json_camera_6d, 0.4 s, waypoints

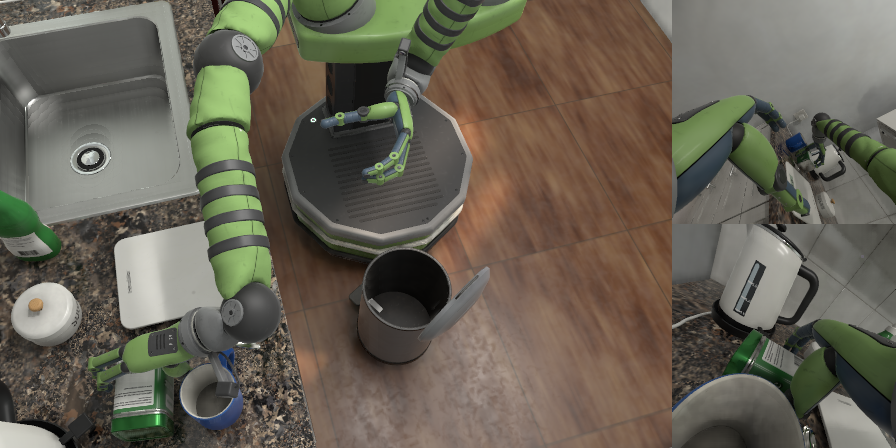R -282 235 876, -33 52 79, -94 -7 -35, 99, tips 15 -16 143, 23 97 144, 6 97 144. L 20 -129 984, -84 48 -27, -55 -73 40, 112, tips 15 23 143, 23 -104 144, 6 -104 144. Camera 1837, 1 -48 -88
{"right": {"position": [-0.282, 0.235, 0.876], "rotation": [0.122, 0.851, -0.510, -0.936, -0.073, -0.345], "gripper": 0.099, "thumb": [0.015, -0.016, 0.143], "index": [0.023, 0.097, 0.144], "middle": [0.006, 0.097, 0.144]}, "left": {"position": [0.020, -0.129, 0.984], "rotation": [0.009, -0.484, -0.875, -0.547, -0.735, 0.401], "gripper": 0.112, "thumb": [0.015, 0.023, 0.143], "index": [0.023, -0.104, 0.144], "middle": [0.006, -0.104, 0.144]}}

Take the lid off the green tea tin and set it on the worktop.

{"right": {"position": [-0.282, 0.235, 0.876], "rotation": [0.122, 0.851, -0.511, -0.936, -0.072, -0.345], "gripper": 0.084, "thumb": [0.015, -0.009, 0.143], "index": [0.023, 0.089, 0.144], "middle": [0.006, 0.088, 0.143]}, "left": {"position": [0.020, -0.129, 0.984], "rotation": [0.009, -0.484, -0.875, -0.548, -0.735, 0.401], "gripper": 0.112, "thumb": [0.015, 0.023, 0.142], "index": [0.023, -0.104, 0.143], "middle": [0.006, -0.104, 0.144]}}
